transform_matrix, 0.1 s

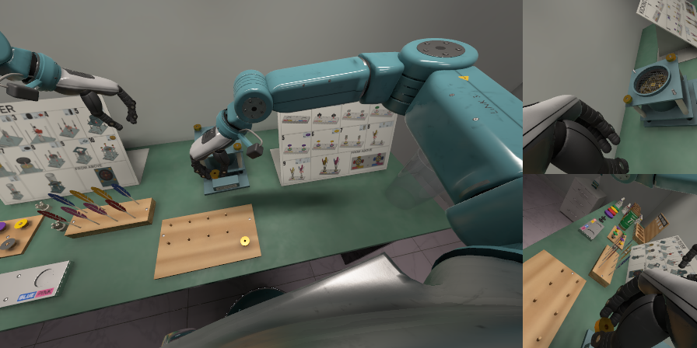R 453 0 174, 0 0 -100, 27 96 0, 19, tips 15 30 125, 21 64 125, 4 64 126. L 634 189 253, 0 0 -100, -59 80 0, 19, tips 15 -30 125, 21 -64 126, 4 -64 125. Base. Head -19 53. Camera 155 -24 532, 57 -20 -80, -33 -95 0
right matrix: -0.962 0.274 -0.002 0.453 0.274 0.962 0.003 0.000 0.002 0.002 -1.000 0.174; gripper: 0.019; thumb: 0.015 0.030 0.125; index: 0.021 0.064 0.125; middle: 0.004 0.064 0.126
left matrix: -0.805 -0.594 0.001 0.634 -0.594 0.805 0.000 0.189 -0.001 0.000 -1.000 0.253; gripper: 0.019; thumb: 0.015 -0.030 0.125; index: 0.021 -0.064 0.126; middle: 0.004 -0.064 0.125
base: 0.000 0.000 0.000
head: -0.331 0.921

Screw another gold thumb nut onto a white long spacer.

right matrix: -0.940 0.341 0.001 0.496 0.341 0.940 -0.003 -0.017 -0.002 -0.003 -1.000 0.187; gripper: 0.004; thumb: 0.015 0.037 0.123; index: 0.021 0.061 0.124; middle: 0.004 0.060 0.125
left matrix: -0.805 -0.594 0.001 0.634 -0.594 0.805 -0.001 0.189 0.000 -0.002 -1.000 0.253; index: 0.021 -0.065 0.126
head: -0.329 0.921
